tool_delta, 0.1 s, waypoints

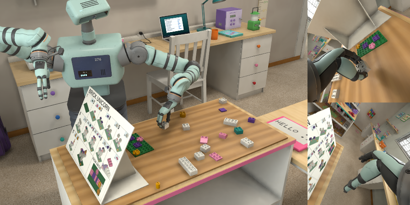R -425 465 1055, 0 100 -3, 15 -3 -99, 81, tips 13 -10 103, 18 89 104, 3 89 105. L 21 718 1206, -3 100 -2, 65 3 76, 28, tips 13 -18 104, 20 -58 105, 6 -58 105. Base. Camera 797, -2 45 89, 100 4 0

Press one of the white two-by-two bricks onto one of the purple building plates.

R499500500500500500500t500500500 L529426503501501521485t500493499i500504500m500503499 B501500500
